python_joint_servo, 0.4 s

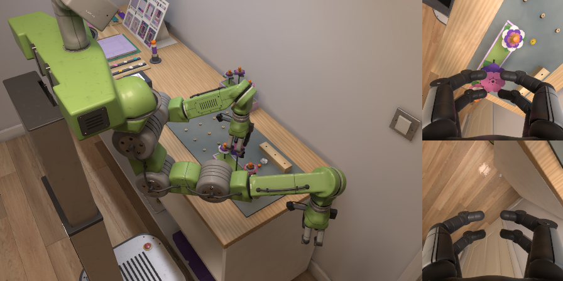R joints 44 11 69 28 128 137 40, 444 -554 165, 0 0 -100, 72 69 0, 24, tips 19 -20 130, 18 20 131, -18 20 130, -18 -20 130. L joints -41 20 55 39 118 150 9, 478 -146 192, 0 0 -100, 86 51 0, 20, tips 19 19 130, 18 -17 130, -18 -17 130, -18 17 130. Torso joints 756. Base. Camera -178 -898 1180, 42 59 -69, 82 -57 0
right.servo_j([0.774, 0.188, 1.196, 0.491, 2.238, 2.387, 0.700])
right.gripper.move(0.024)
right.move_thumb(0.019, -0.020, 0.130)
right.move_index(0.018, 0.020, 0.131)
right.move_middle(-0.018, 0.020, 0.130)
right.move_ring(-0.018, -0.020, 0.130)
left.servo_j([-0.710, 0.348, 0.956, 0.682, 2.061, 2.624, 0.158])
left.gripper.move(0.020)
left.move_thumb(0.019, 0.019, 0.130)
left.move_index(0.018, -0.017, 0.130)
left.move_middle(-0.018, -0.017, 0.130)
left.move_ring(-0.018, 0.017, 0.130)
torso.move(0.756)
base.move(0.000, 0.000, 0.000)

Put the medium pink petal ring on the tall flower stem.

right.move_thumb(0.019, -0.019, 0.130)
right.move_index(0.018, 0.019, 0.131)
left.servo_j([-0.709, 0.344, 0.946, 0.692, 2.068, 2.615, 0.164])
left.gripper.move(0.018)
left.move_thumb(0.019, 0.018, 0.130)
left.move_index(0.018, -0.015, 0.130)
left.move_middle(-0.018, -0.015, 0.129)
left.move_ring(-0.018, 0.015, 0.129)
